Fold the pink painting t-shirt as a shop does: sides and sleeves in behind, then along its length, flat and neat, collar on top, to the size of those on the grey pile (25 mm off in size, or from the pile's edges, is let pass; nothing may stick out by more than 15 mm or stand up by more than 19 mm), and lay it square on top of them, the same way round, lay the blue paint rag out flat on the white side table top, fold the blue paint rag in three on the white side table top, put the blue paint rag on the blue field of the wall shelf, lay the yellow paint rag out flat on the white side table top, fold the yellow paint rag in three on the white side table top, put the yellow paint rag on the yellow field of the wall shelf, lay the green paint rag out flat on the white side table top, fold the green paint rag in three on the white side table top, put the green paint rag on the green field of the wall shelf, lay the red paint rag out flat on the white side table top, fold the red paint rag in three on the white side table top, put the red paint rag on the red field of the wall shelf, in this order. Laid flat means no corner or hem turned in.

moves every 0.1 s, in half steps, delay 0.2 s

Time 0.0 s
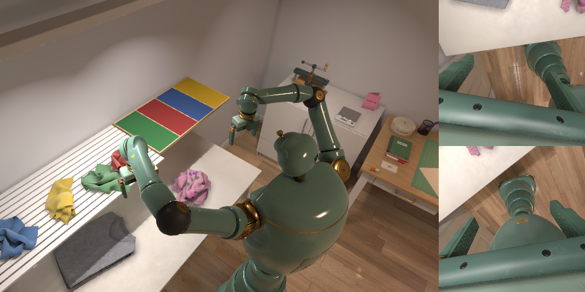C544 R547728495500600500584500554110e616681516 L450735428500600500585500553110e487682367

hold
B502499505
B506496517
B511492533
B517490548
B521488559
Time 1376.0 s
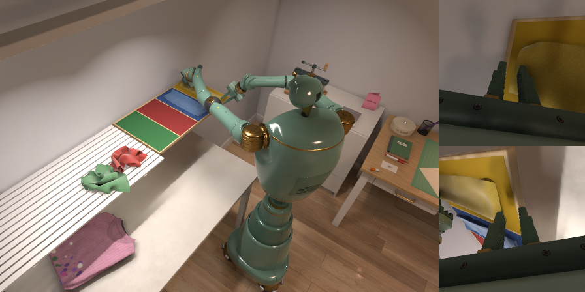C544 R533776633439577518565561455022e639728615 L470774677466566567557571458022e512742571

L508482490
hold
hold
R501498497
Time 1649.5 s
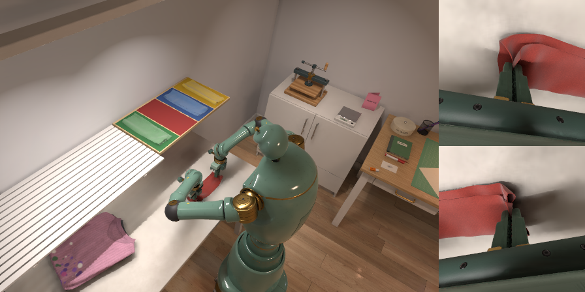C544 R529871562494599492558510581003e590795606 L497870519503599510559490580002e477795446

R503474501 L499474498
R501484502 L501484497
hold
L500498500
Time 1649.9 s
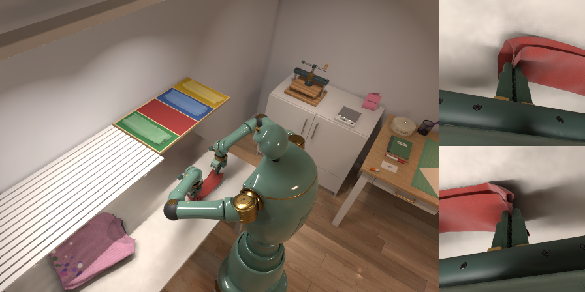C544 R529866562494599492558510581003e590793606 L496865518503599510559490580002e477792445

hold
hold
L502500499
R502498499
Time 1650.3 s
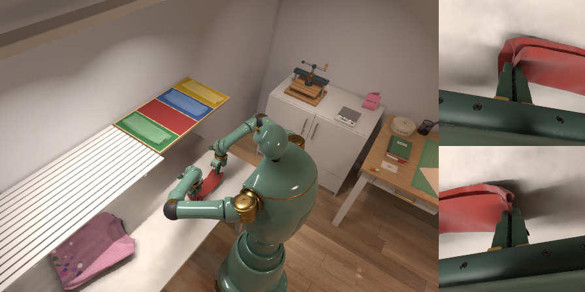C544 R529865563494599492558510581003e590792607 L496864518503599510559490580002e477792445

R503492501e502490499 L502490499e502490499
R501478502e502476496 L500476500e505478497
R500464500e505462492 L500462500e508464497
R502452499e506454491 L502452499e510456496
R502444499e507448493 L502444499501500502500e508450495
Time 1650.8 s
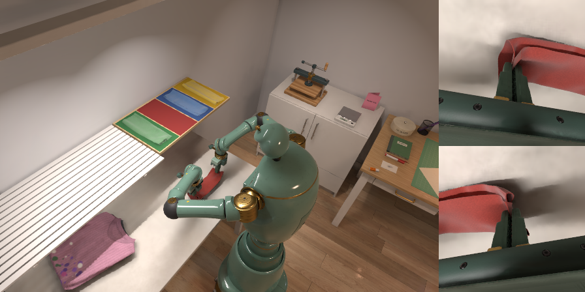C544 R529862563494599492558510581003e591790606 L496861518503599510559490580002e477789445

R502448499e506452494 L502448499e508454495
R502456499e505458492 L500458500e508458497
R500460500e505460492 L500462500e508460497
R500460500e505460492 L502460499e508460497
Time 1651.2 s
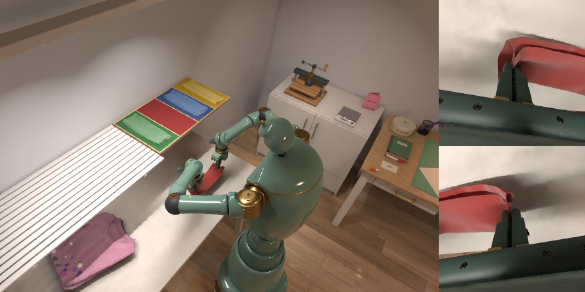C544 R529850563494599492558510581003e592779605 L496849518502599510559490580002e479779444

R501462497e505460492 L502460499e508462497
R502460499e505460492 L500460500e508462497
R500458500e505458492 L500458500e508460497
R502460499e503460493 L502460499e509460499
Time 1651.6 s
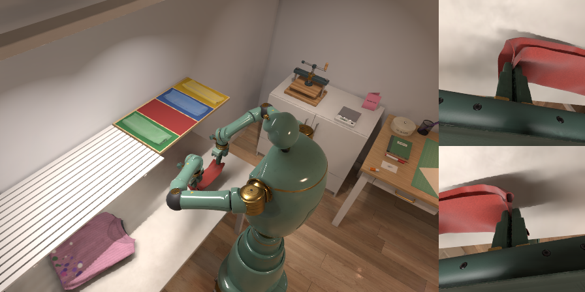C544 R529841563494599492558510581003e593768603 L496840518503599510559490580002e481768444

R502464499e503462493 L502464499e507462500
R500474500e502470492 L500474500499500498500e509470499
R500486500 L500486500
hold
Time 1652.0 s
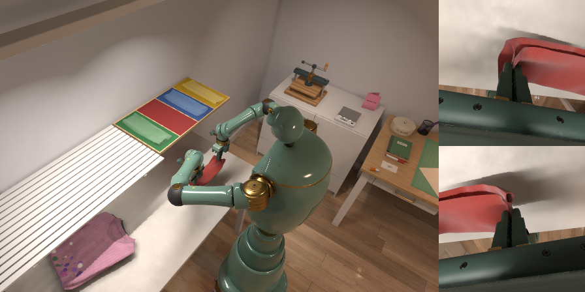C544 R529833563494599492558510581003e594760601 L496832518503599510559490580002e483760444

hold
hold
hold
hold
